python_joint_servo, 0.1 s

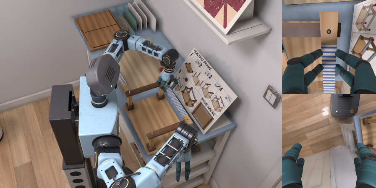R joints -12 125 35 122 129 -87 -45, 360 -250 1137, 0 0 -100, 0 100 0, 112, tips 19 -66 131, 19 66 131, -19 66 131, -19 -66 131. L joints 81 72 -75 119 92 -96 -117, 411 284 1003, 0 -3 -100, 96 28 -1, 23, tips 19 19 130, 19 -20 131, -19 -19 131, -19 20 130. Torso joints 707. Base. Camera 123 -807 2259, 8 64 -76, 99 -11 1
right.servo_j([-0.210, 2.178, 0.609, 2.127, 2.249, -1.521, -0.780])
right.gripper.move(0.112)
right.move_thumb(0.019, -0.066, 0.131)
right.move_index(0.019, 0.066, 0.131)
right.move_middle(-0.019, 0.066, 0.131)
right.move_ring(-0.019, -0.066, 0.131)
left.servo_j([1.418, 1.256, -1.307, 2.070, 1.606, -1.681, -2.044])
left.gripper.move(0.023)
left.move_thumb(0.019, 0.019, 0.130)
left.move_index(0.019, -0.020, 0.131)
left.move_middle(-0.019, -0.019, 0.131)
left.move_ring(-0.019, 0.020, 0.130)
torso.move(0.707)
base.move(0.000, 0.000, 0.000)

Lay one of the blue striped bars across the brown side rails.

left.servo_j([1.398, 1.261, -1.316, 2.073, 1.589, -1.657, -2.047])
left.gripper.move(0.008)
left.move_thumb(0.019, -0.010, 0.115)
left.move_index(0.019, 0.025, 0.098)
left.move_middle(-0.019, 0.026, 0.098)
left.move_ring(-0.019, -0.024, 0.100)
